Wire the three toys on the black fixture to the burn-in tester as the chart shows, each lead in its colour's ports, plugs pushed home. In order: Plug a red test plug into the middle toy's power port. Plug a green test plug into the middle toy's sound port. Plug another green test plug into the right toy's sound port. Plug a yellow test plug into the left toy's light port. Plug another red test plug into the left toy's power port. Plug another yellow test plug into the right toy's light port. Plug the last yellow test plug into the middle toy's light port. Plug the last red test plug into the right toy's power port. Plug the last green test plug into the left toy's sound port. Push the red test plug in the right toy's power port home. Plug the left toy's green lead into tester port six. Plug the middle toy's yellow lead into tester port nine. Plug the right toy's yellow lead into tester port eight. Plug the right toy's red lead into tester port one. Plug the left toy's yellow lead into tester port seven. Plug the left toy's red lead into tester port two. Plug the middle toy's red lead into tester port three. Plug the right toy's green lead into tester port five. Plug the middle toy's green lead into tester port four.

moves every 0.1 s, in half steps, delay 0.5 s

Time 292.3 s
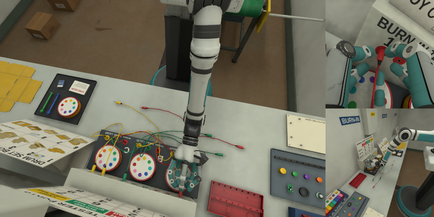C567 R509672244479528406413538531037t500473647i525492646m516522646r484522647l475492647e517565348

R493464525501508497500
R488460539503514497500
R471468555504520494500
R452480567507528491500
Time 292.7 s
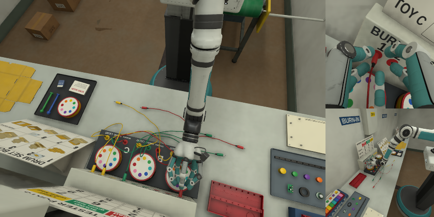C567 R509666246479528406413538531037t500473647i525492646m515522646r484521647l475492647e517558349

R439488574509532490500
R436488576508532493500
R431492575508532493500
R431496574509532490500
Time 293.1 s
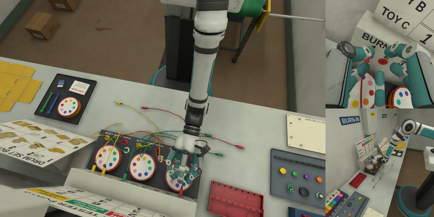C567 R507657252475529408415539536037t500473647i525492646m515521646r485521646l475492647e518548352

R428500572509534490500
R430504572508534493500
R429512570510534492500
R430516567509534490500
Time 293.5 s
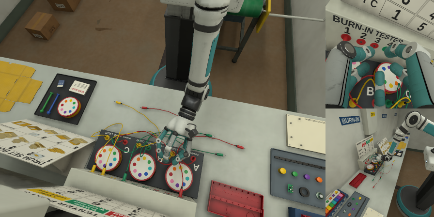C567 R495653268458536417428542555037t500473647i525492646m515521646r485521646l475492647e517537357

R430522567509534490500
R433526568509534490500
R432530566507534491500
R434536566508534493500
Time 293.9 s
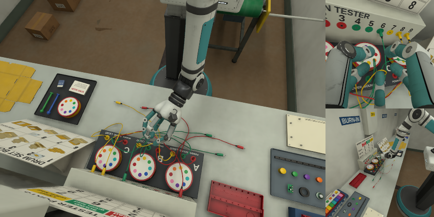C567 R480652286442544431446543573037t500473647i525492646m515521646r485521646l475492647e513529361

R436542565510534492500
R439544562509532490500
R438548560509532490500
R437550558509532490500
